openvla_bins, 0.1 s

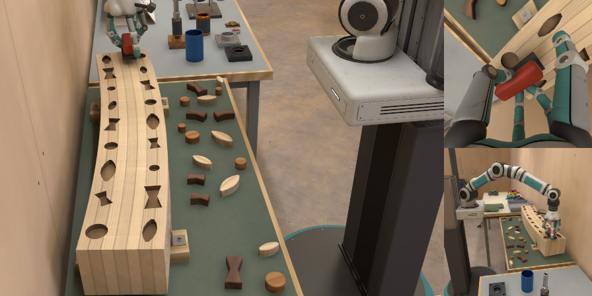R -282 -316 1601, 0 83 56, -99 8 -12, 28, tips 0 -23 146, 89 -29 145, 12 18 146, -10 19 144, -95 -31 143. Base. Camera 826, 0 -83 -56

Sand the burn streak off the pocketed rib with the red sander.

139 134 115 128 124 124 22 128 128 128 128 128 128 128 128 128 128 128 128 128 128 128 128 128 128
